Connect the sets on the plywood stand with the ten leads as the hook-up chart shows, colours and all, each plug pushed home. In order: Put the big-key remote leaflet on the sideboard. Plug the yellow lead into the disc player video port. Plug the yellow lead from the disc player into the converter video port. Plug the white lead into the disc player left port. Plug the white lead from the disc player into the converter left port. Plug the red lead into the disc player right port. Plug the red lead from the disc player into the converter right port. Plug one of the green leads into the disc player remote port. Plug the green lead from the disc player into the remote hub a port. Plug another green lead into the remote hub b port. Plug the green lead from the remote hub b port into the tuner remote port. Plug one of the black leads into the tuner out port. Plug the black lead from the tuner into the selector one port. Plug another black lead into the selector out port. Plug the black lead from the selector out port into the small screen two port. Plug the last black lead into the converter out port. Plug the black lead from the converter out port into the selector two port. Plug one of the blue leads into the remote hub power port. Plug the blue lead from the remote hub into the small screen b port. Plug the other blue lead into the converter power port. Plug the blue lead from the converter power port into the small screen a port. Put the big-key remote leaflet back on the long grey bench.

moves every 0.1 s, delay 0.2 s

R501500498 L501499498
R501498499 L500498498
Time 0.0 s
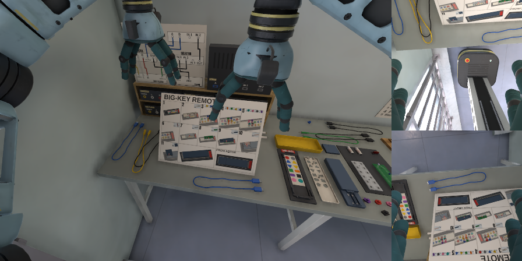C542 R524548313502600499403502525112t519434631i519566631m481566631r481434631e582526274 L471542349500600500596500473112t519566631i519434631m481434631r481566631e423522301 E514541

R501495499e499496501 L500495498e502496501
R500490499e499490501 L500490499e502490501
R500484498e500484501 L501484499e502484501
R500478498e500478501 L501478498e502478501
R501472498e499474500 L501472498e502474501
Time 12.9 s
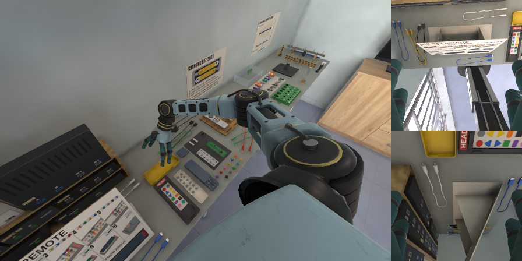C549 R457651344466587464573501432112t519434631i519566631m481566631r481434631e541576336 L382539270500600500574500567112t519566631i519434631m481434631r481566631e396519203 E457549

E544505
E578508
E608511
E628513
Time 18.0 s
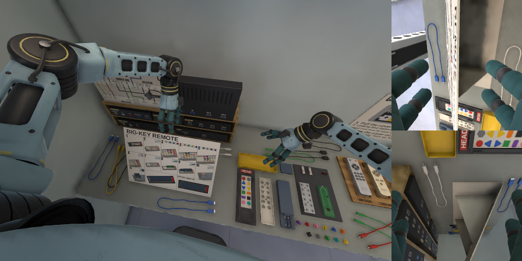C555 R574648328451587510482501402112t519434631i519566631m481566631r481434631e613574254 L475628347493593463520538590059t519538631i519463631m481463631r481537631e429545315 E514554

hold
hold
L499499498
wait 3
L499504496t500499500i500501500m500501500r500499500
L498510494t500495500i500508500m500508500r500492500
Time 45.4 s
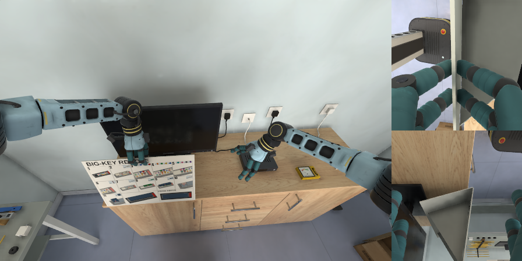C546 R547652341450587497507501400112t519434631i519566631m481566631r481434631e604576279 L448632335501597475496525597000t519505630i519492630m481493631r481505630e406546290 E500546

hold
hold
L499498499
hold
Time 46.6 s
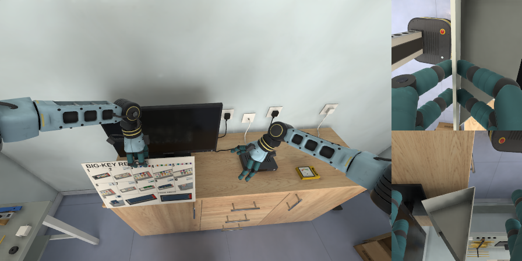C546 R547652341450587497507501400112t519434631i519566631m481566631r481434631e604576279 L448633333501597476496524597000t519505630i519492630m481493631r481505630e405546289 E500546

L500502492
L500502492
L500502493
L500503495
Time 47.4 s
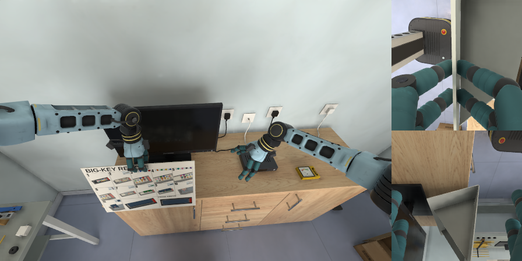C546 R547652341450587497507501400112t519434631i519566631m481566631r481434631e604576279 L448635330501597476496524597000t519505630i519492630m481493631r481505630e404546288 E500546

L500505499
L500505499e500509501
L500505499e500510501
L499506498
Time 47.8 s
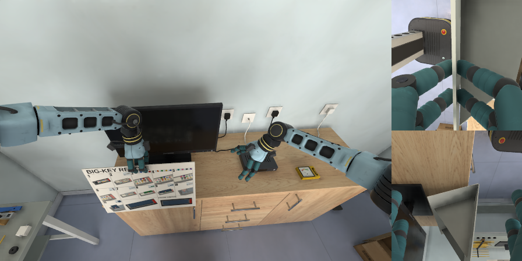C546 R547652341450587497507501400112t519434631i519566631m481566631r481434631e604576279 L448637330501597475496525597000t519505630i519492630m481493630r481505630e404547288 E500546

L499506498
L500505498
L500503499
Lt500482490i500530480m500530480
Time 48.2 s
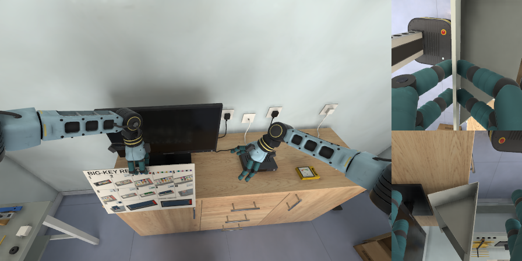C546 R547652341450587497507501400112t519434631i519566631m481566631r481434631e604576279 L448640330501597475496525597000t519505630i519492630m481493630r481505630e404550288 E500546

L500500499
hold
hold
hold
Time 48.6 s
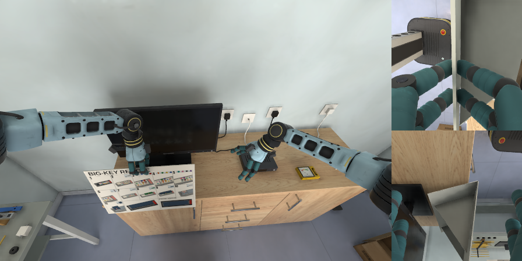C546 R547652341450587497507501400112t519434631i519566631m481566631r481434631e603576279 L448641330501597476496525597000t519505630i519492630m481493631r481505630e404551289 E500546

L500499499
L500499501
L499499502
L499499504
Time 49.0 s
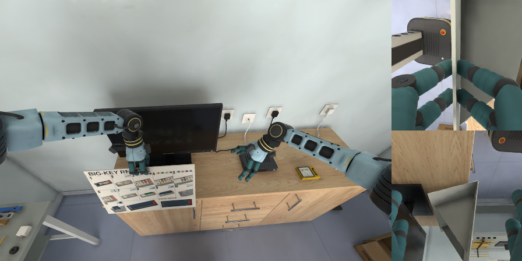C546 R547652341450587497507501400112t519434631i519566631m481566631r481434631e604576279 L448641330501597476496524597000t519505630i519492630m481493631r481505630e404551289 E500546

L499499505
L500499506
L500500506
L500500506
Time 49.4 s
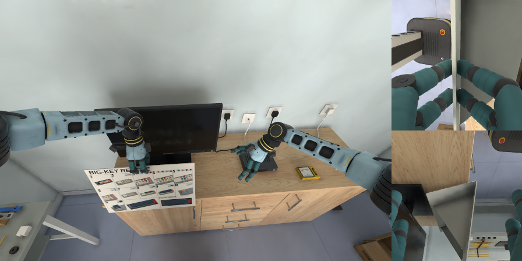C546 R547652341450587497507501400112t519434631i519566631m481566631r481434631e603576279 L448641332501597475496525597000t519505630i519492630m481493631r481505630e405551289 E500546

L500500505
L500499506
L500499506
L500499507
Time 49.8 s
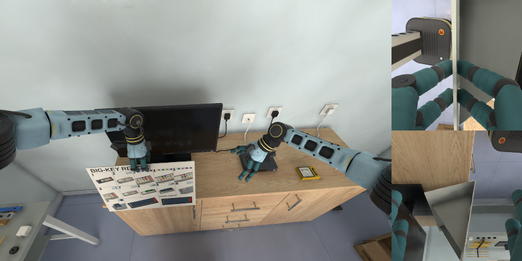C546 R547652341450587497507501400112t519434631i519566631m481566631r481434631e603576279 L448641334501597475496525597000t519505630i519492630m481493631r481505630e406552290 E500546

L499500507
L499501507
L499501507500500500500
L499501507
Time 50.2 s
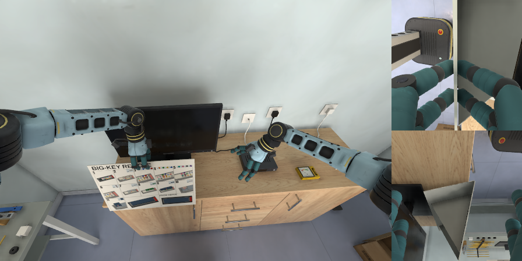C546 R547652341450587497507501400112t519434631i519566631m481566631r481434631e603576279 L448642337501597475496525597000t519505630i519492630m481493631r481505630e408553291 E500546

L499501507
L499501506500500500500
L499501506
L499500505499499500500
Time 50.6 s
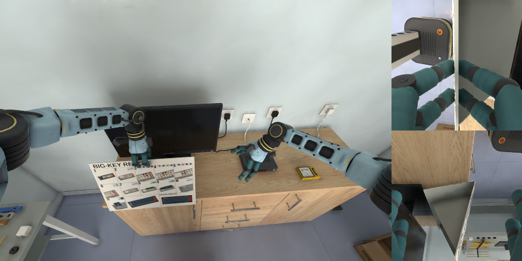C546 R547652341450587497507501400112t519434631i519566631m481566631r481434631e603576279 L448642340502597475496525597000t519505630i519492630m481493630r481505630e410554292 E500546

L499500506
L498500506
L498500506500500500500
L499500506i500529480m500529480r500475484
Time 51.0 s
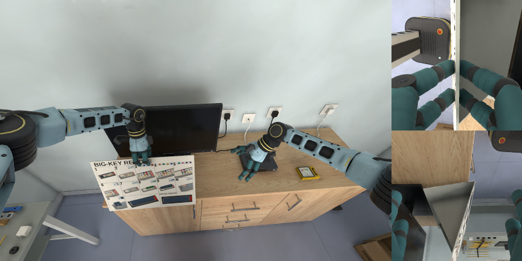C546 R547652341450587497507501400112t519434631i519566631m481566631r481434631e603576279 L447643342502596474496527596000t519505630i519493630m481493630r481505630e412556293 E500546

L500500506
L500501506500500500500
L499501507
L500501507500500500500
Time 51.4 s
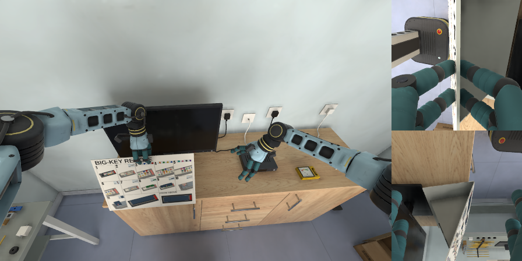C546 R547652341450587497507501400112t519434631i519566631m481566631r481434631e603576279 L447643344502596473496527596000t519505630i519493630m481493630r481506630e415557294 E500546

L500502507
L499502507
L499502506500500500500
L499502506499500500500
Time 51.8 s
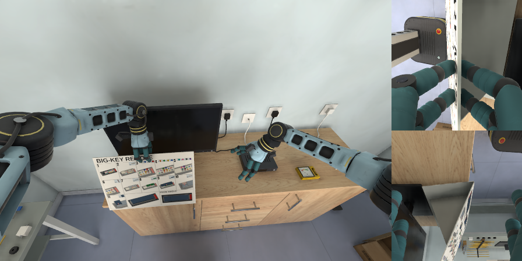C546 R547652341450587497507501400112t519434631i519566631m481566631r481434631e603576279 L447644347502596472496528596000t519505631i519493630m481493630r481506630e418559295 E500546

L499502506
L500502505
L500502505
L499502504500500500500i500528481m500528481r500474483
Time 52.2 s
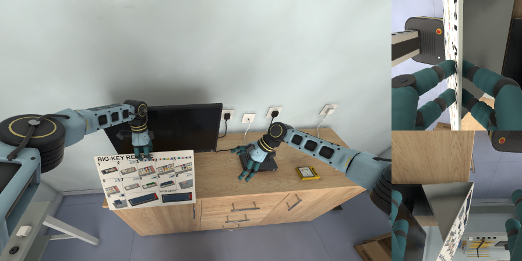C546 R547652341450587497507501400112t519434631i519566631m481566631r481434631e603576279 L447645349502596471496529596000t519505631i519493630m481493630r481506630e421561296 E500546

L499501502
hold
hold
hold
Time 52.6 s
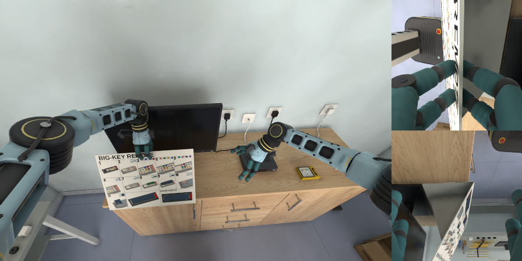C546 R547652341450587497507501400112t519434631i519566631m481566631r481434631e603576279 L446646351502595470496530595000t519505631i519493630m481493630r481506630e424563297 E500546

hold
L499500498t500488494i500518490m500518490r500483491
Lt500498499i500503499m500503499r500497499
Lt500502500i500498500m500498500r500502500
Lt500503500i500496500m500496500r500503500
Lt500508500i500492500m500492500r500507500
Lt500512499i500489500m500489500r500511499
Lt500509500i500493501m500493501r500510500
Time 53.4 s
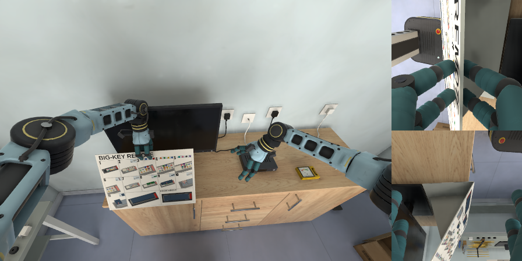C546 R547652341450587497507501400112t519434631i519566631m481566631r481434631e603576279 L446646351502596471496529596003t519509631i519490630m481490630r481509631e424563297 E500546

L500499498t500504500r500507500
Lt500508500i500492500m500491500r500513499
Lt500511500i500490500m500490500
Lt500511500m500491500r500506500
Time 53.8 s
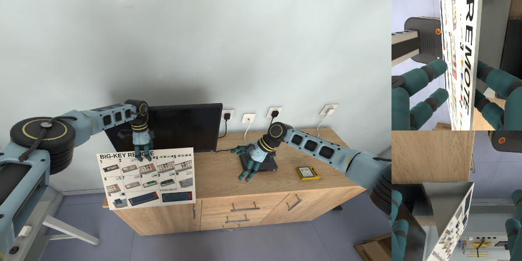C546 R547652341450587497507501400112t519434631i519566631m481566631r481434631e603576279 L446646351502596471496529596021t519519631i519482631m481482631r481520631e424563297 E500546

Lt500505500
Lt500499500
Lt500498500
hold
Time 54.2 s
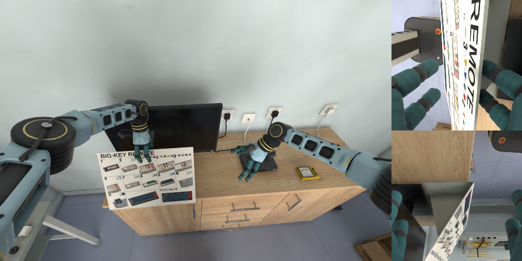C546 R547652341450587497507501400112t519434631i519566631m481566631r481434631e603576279 L446646351502596471496529596041t519530631i519472631m481473631r481529631e424563297 E500546

hold
hold
hold
L499499497
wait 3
L499495499
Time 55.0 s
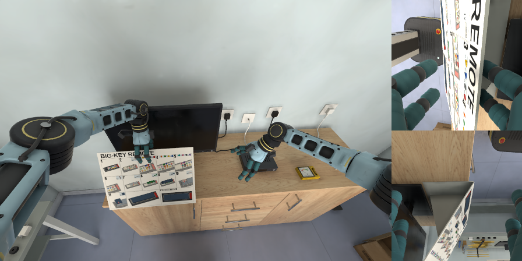C546 R547652341450587497507501400112t519434631i519566631m481566631r481434631e603576279 L446646351502596471496529596040t519528631i519472631m481472631r481528631e424563297 E500546

L499491500t500501500i500499500m500499500r500501500
L499485502
L499481504m500498500
L499477504i500499500
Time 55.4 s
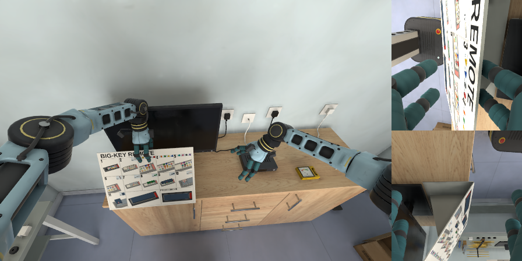C546 R547652341450587497507501400112t519434631i519566631m481566631r481434631e603576279 L446644351502596471496529596041t519529631i519472631m481472631r481529631e424563297 E500546

L500476504t500501500i500498500m500498500r500501500
L499476504r500501500
L499477504t500501500
L498480504
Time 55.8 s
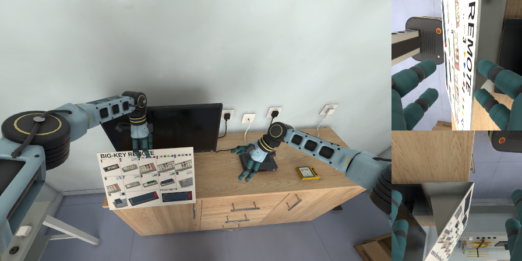C546 R547652341450587497507501400112t519434631i519566631m481566631r481434631e603576279 L446637354502596471496529596043t519530631i519470631m481470631r481530631e424559297 E500546

L499484502
L499490500
L499494499
hold
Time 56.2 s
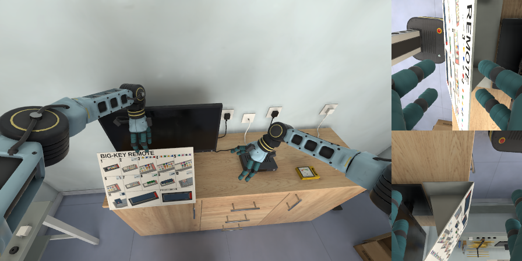C546 R547652341450587497507501400112t519434631i519566631m481566631r481434631e603576279 L446632355502596471496529596044t519530631i519470631m481470631r481530631e424557298 E500546

hold
hold
L500490497
L500480497
L499469494
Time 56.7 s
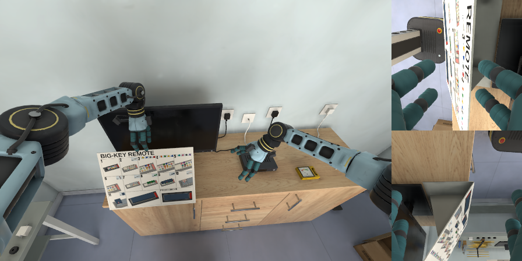C546 R547652341450587497507501400112t519434631i519566631m481566631r481434631e603576279 L446631355502596471496529596044t519530631i519470631m481470631r481530631e425557298 E500546

L499463491
L500465485
L501470479
L501476472
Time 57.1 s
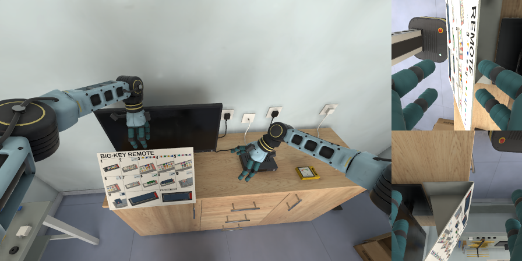C546 R547652341450587497507501400112t519434631i519566631m481566631r481434631e603576279 L446623354502596471496529596044t519530631i519470631m481470631r481530631e421552297 E500546

L502481465e473480486
L503486457e470481482
L505490451
L505493452
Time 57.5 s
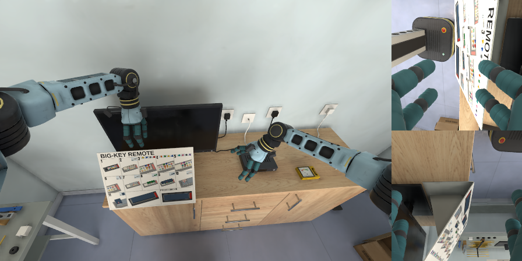C546 R547652341450587497507501400112t519434631i519566631m481566631r481434631e603576279 L446614347502596472496528596044t519530631i519470631m481470631r481530631e412544293 E500546

L505494459
L504496472
hold
L501500493
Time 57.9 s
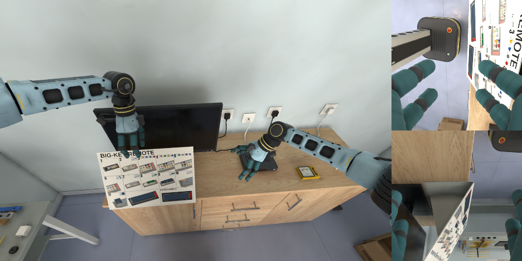C546 R547651341450587497507501400112t519434631i519566631m481566631r481434631e604576279 L448611333502596472496528596044t519530631i519470631m481470631r481530631e403539286 E500546

hold
hold
hold
hold
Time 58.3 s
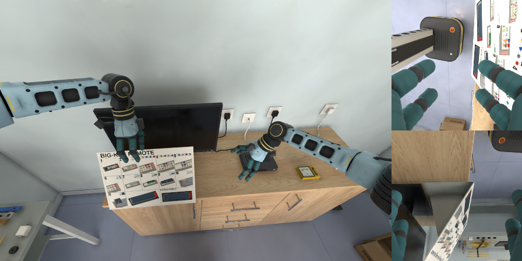C546 R547651341450587497507501400112t519434631i519566631m481566631r481434631e604576279 L449611330502596471496529596044t519530631i519470631m481470631r481530631e401539285 E500546

B494500500
B485501501
B475502502
B465502503
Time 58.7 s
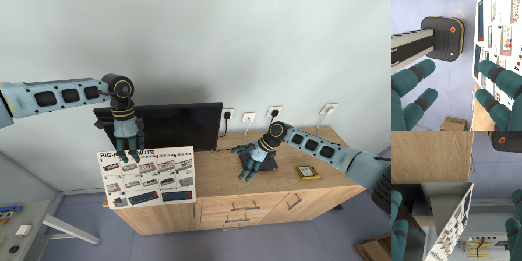C546 R547652341450587497507501400112t519434631i519566631m481566631r481434631e604576278 L449611329502596470496530595044t519530631i519470631m481470631r481530631e401538284 E500546

B455502504
B448503505
B442503505
B437503505
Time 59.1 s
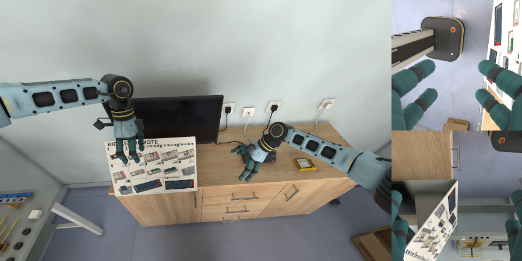C546 R547651341450587497508501400112t519434631i519566631m481566631r481434631e604576278 L449611329502596471496529596044t519530631i519470631m481470631r481530631e400538284 E500546

B435504506
B434504506
B434503505
B437503505
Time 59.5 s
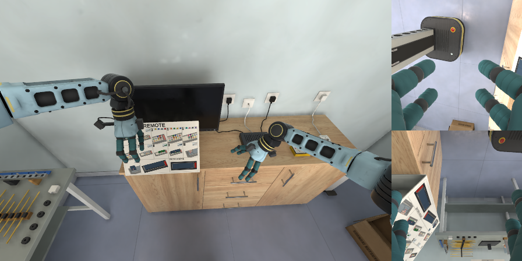C546 R547651341450587497507501400112t519434631i519566631m481566631r481434631e604576282 L449611330502596471496529596044t519530631i519470631m481470631r481530631e401539288 E500546

B442503505
B447503505
B454503504
B463502503
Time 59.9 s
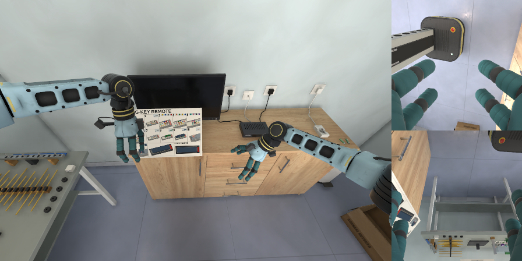C546 R547651342450587497507501400112t519434631i519566631m481566631r481434631e603576281 L449611330502596471496529596044t519530631i519470631m481470631r481530631e401539286 E500546

B473501502
B483501502
B493501501
B497503504
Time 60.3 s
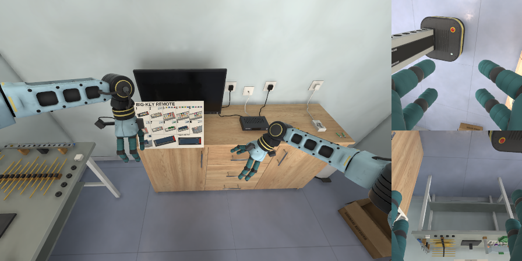C546 R547651343450587498507501400112t519434631i519566631m481566631r481434631e603576281 L449611331502596471496529596044t519530631i519470631m481470631r481530631e401539287 E500546

B494507511
B489512520
B484517528
B479522536
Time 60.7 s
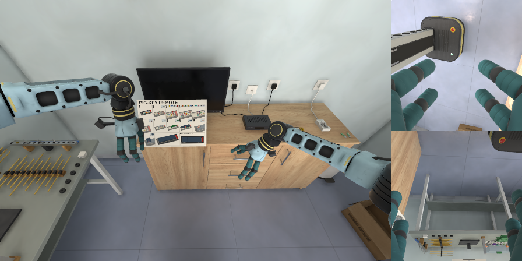C546 R547652341450587497507501400112t519434631i519566631m481566631r481434631e602576277 L448611329502595470496530595044t519530631i519470631m481470631r481530631e399538283 E500546

B474526544
B470530551
B466533557
B463536562
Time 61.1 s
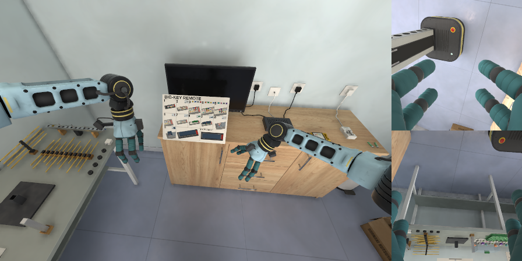C546 R547651341450587497507501400112t519434631i519566631m481566631r481434631e604576279 L449611329502596471496529596044t519530631i519470631m481470631r481530631e400539284 E500546

B460539568
B457541572
B455543576
B453545579
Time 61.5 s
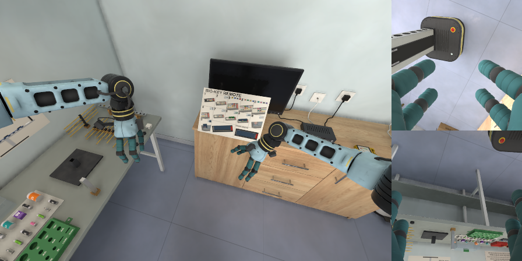C546 R547652341450587497508501400112t519434631i519566631m481566631r481434631e604576278 L449611329502596471496529595044t519530631i519470631m481470631r481530631e400538283 E500546

B451546580
B451546581
B451546582
B451546581
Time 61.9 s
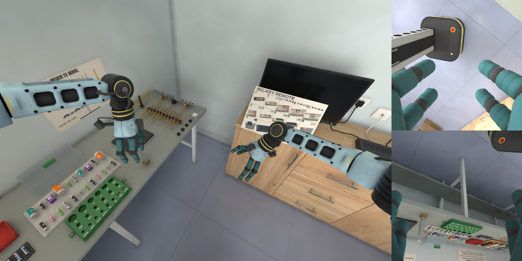C546 R548651341451587497508501400112t519434631i519566631m481566631r481434631e605576278 L449611329502596471496529596044t519530631i519470631m481470631r481530631e401538284 E500546

B452545579
B454544577
B456542574
B459540569
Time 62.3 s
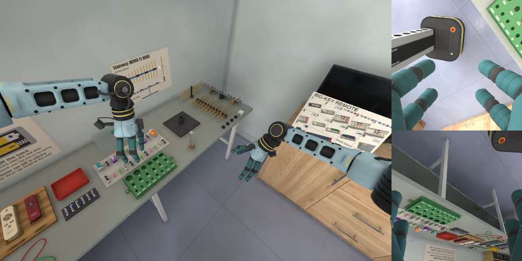C546 R548651341451587497507501400112t519434631i519566631m481566631r481434631e609576278 L449611329502596471496529596044t519530631i519470631m481470631r481530631e406539290 E500546

B462537564
B465534559
B469531553
B473527546
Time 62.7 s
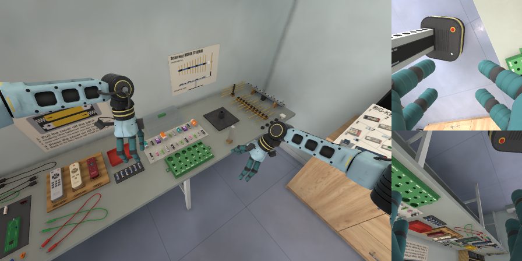C546 R548651341451587497507501400112t519434631i519566631m481566631r481434631e605576279 L449611330502596471496529596044t519530631i519470631m481470631r481530631e402539285 E500546

B477523539
B482519532
B487514524
B492509515
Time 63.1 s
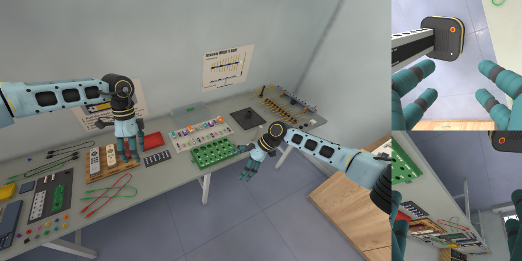C546 R548651342451587497507501400112t519434631i519566631m481566631r481434631e606576280 L449611330502596471496529596044t519530631i519470631m481470631r481530631e404539288 E500546

B496504506
B499502501
B500504501
B500509502
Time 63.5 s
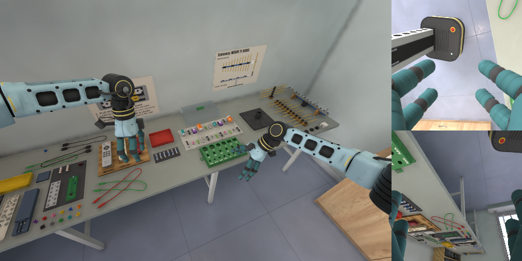C546 R548651342451587497507501400112t519434631i519566631m481566631r481434631e604576280 L449611330502596471496529596044t519530631i519470631m481470631r481530631e402539285 E500546

B500513502
B499517503
B499520504
B499524504
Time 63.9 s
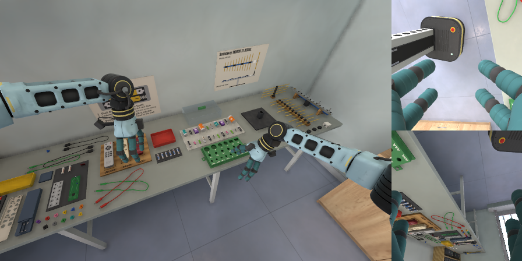C546 R547652341450587497507501400112t519434631i519566631m481566631r481434631e603576279 L448611330502596471496529596044t519530631i519470631m481470631r481530631e400539285 E500546

B499528505
B499531506
B499534506
B498538507
